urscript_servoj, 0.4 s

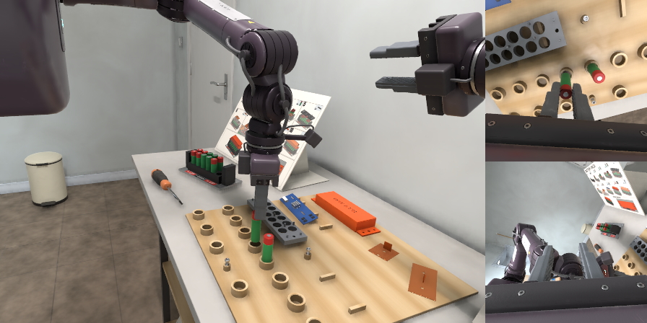R joints 83 68 -94 86 -10 71 134, 544 -200 368, 0 100 -8, 43 -8 -90, 36. L joints 91 -2 -112 81 -68 4 -36, 435 -69 95, 0 0 -100, -50 -87 0, 17. Torso joints 836. Base. Camera 118 -520 389, 49 81 -34, 86 -50 5
servoj([1.4492, 1.1864, -1.6406, 1.5009, -0.1796, 1.2347, 2.3361]) # right
rq_move(172) # right
servoj([1.5876, -0.0395, -1.9531, 1.4209, -1.1914, 0.0641, -0.6231]) # left
rq_move(216) # left
set_torso([0.836])
set_base([0.000, 0.000, 0.0000])

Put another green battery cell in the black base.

servoj([1.4445, 1.1818, -1.6439, 1.4976, -0.1765, 1.2327, 2.3321]) # right
servoj([1.7654, 0.1136, -1.9202, 1.6017, -1.2365, 0.1781, -0.6093]) # left
rq_move(255) # left
set_torso([0.840])
